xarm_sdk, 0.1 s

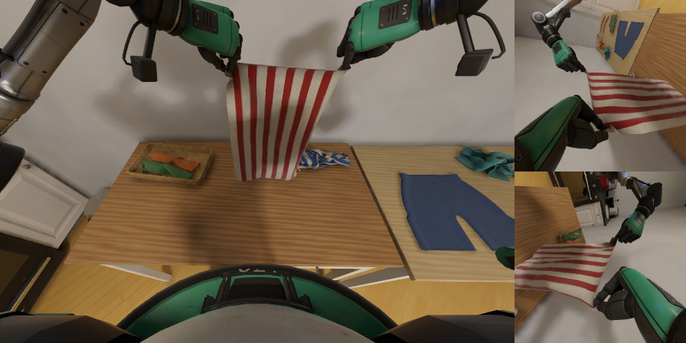R 502 -199 1349, 67 0 -74, 2 100 2, 0, tips 8 44 123, 18 44 123, 6 45 63, -10 43 56, -22 42 50. L 501 66 1343, 67 -1 -74, -2 100 -2, 0, tips 14 -38 126, 17 -51 126, 7 -45 63, -10 -43 56, -22 -41 51. Base. Head 0 52. Camera 76 0 1504, 62 0 -79, 0 -100 0
right.set_servo_cartesian([501.7, -198.8, 1348.6, 178.2, 41.9, 177.4])
right.set_gripper_position(0)
right.move_thumb(7.6, 43.7, 123.2)
right.move_index(17.8, 44.3, 123.3)
right.move_middle(6.3, 45.4, 62.8)
right.move_ring(-10.0, 43.2, 55.6)
right.move_little(-22.0, 41.7, 50.4)
left.set_servo_cartesian([501.4, 66.0, 1342.9, -178.1, 42.3, -177.7])
left.set_gripper_position(0)
left.move_thumb(13.9, -37.6, 125.7)
left.move_index(16.6, -51.2, 125.5)
left.move_middle(6.7, -44.7, 63.0)
left.move_ring(-10.1, -42.6, 55.9)
left.move_little(-21.8, -41.5, 51.0)
base.move(0.0, 0.0, 0.0)
head.move(-0.1, 51.9)

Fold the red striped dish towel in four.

right.set_servo_cartesian([501.9, -199.4, 1349.8, 178.2, 42.0, 177.4])
right.move_thumb(16.6, 59.7, 117.2)
right.move_index(20.8, 29.8, 116.5)
right.move_middle(6.3, 45.4, 62.7)
right.move_ring(-10.1, 43.4, 55.4)
right.move_little(-21.6, 41.7, 50.4)
left.set_servo_cartesian([501.5, 66.7, 1343.2, -178.1, 42.4, -177.5])
left.set_gripper_position(3)
left.move_thumb(16.6, -61.2, 116.8)
left.move_index(20.6, -31.5, 117.6)
left.move_middle(6.7, -44.5, 63.1)
left.move_ring(-10.3, -42.8, 55.6)
left.move_little(-21.4, -41.5, 51.0)
base.move(0.0, -0.1, 0.0)
head.move(0.0, 51.9)
